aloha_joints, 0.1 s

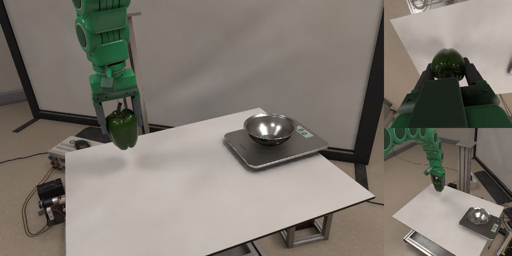R joints -36 27 10 10 -3 19 17, 782 294 115, 1 0 -100, 0 -100 0, 71. Camera 93 336 465, 83 -26 -49, -33 -94 -7
[-0.621, 0.476, 0.175, 0.170, -0.059, 0.340, 0.305, 0.75]

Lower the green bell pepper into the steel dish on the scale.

[-0.578, 0.447, 0.197, 0.216, -0.114, 0.309, 0.263, 0.72]
